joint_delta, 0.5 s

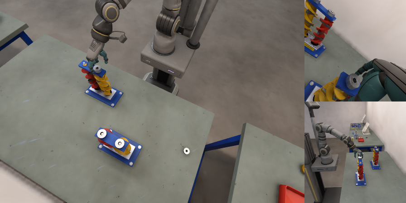R joints 4 -4 -21 119 10 28 -17, 445 -151 1018, 0 0 -100, 96 -26 0, 40, tips 12 5 105, 13 78 105, 6 37 58. Torso joints 524. Base. Camera 707 188 1502, -41 -12 -90, -44 89 8

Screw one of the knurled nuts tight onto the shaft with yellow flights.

R518432491563485503479501t500498500i500496501m500500503 B500500500
